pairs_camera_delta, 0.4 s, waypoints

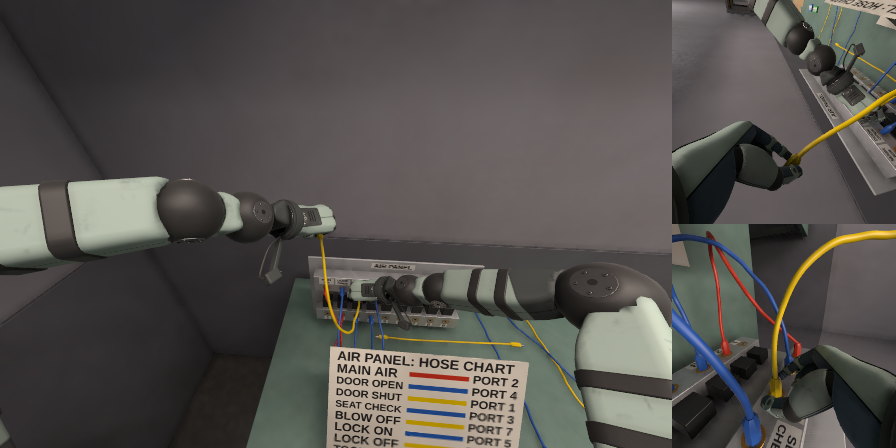R 71 209 679, -1 25 97, -100 1 -1, 17, tips 14 19 105, 13 60 105, 6 37 59, -9 34 54. L -36 20 484, -7 24 97, -95 27 -13, 3, tips 13 -29 105, 13 -50 106, 5 -38 53, -8 -36 47. Base. Camera 1596, 0 -82 -58

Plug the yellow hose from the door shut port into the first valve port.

R: position x=+0 y=-1 z=-2 grip=-1 thumb thumb_x=-1 thumb_y=+0 thumb_z=+0 index index_x=+0 index_y=+0 index_z=+0 middle middle_x=-1 middle_y=+0 middle_z=+3 ring ring_x=+0 ring_y=+0 ring_z=+2 | L: position x=+0 y=+0 z=+0 grip=-3 thumb thumb_x=+2 thumb_y=-11 thumb_z=-3 index index_x=+2 index_y=+12 index_z=-4 middle middle_x=+0 middle_y=+0 middle_z=+0 ring ring_x=+0 ring_y=+0 ring_z=+0 | base forward=+0 left=+0 turn_left=+0.0
